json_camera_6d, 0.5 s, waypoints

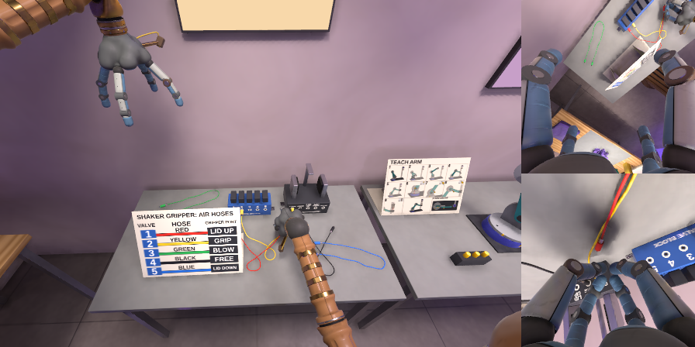R 122 223 1047, -2 10 99, -38 -92 8, 15, tips 0 -18 179, 17 0 179, 0 17 179, -17 0 179. L -361 -220 668, 0 72 69, 100 -2 3, 195, tips 0 110 179, 110 0 179, 0 -110 179, -110 0 179. Base. Camera 964, 0 -72 -70
{"right": {"position": [0.122, 0.223, 1.047], "rotation": [-0.927, 0.372, -0.058, -0.375, -0.923, 0.084], "gripper": 0.015, "thumb": [0.000, -0.018, 0.179], "index": [0.017, 0.000, 0.179], "middle": [0.000, 0.017, 0.179], "ring": [-0.017, 0.000, 0.179]}, "left": {"position": [-0.361, -0.220, 0.668], "rotation": [-0.037, -0.693, 0.720, 0.999, -0.024, 0.028], "gripper": 0.195, "thumb": [0.000, 0.110, 0.179], "index": [0.110, 0.000, 0.179], "middle": [0.000, -0.110, 0.179], "ring": [-0.110, 0.000, 0.179]}, "base": [0.000, 0.000, 0.000]}

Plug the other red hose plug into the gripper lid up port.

{"right": {"position": [0.123, 0.236, 1.066], "rotation": [-0.922, 0.360, 0.144, -0.310, -0.907, 0.286], "gripper": 0.016, "thumb": [0.000, -0.017, 0.179], "index": [0.018, 0.000, 0.179], "middle": [0.000, 0.017, 0.179], "ring": [-0.017, 0.000, 0.179]}, "left": {"position": [-0.360, -0.220, 0.668], "rotation": [-0.037, -0.694, 0.719, 0.999, -0.024, 0.028], "gripper": 0.195, "thumb": [0.000, 0.110, 0.179], "index": [0.110, 0.000, 0.179], "middle": [0.000, -0.110, 0.179], "ring": [-0.110, 0.000, 0.179]}, "base": [0.000, 0.000, 0.000]}
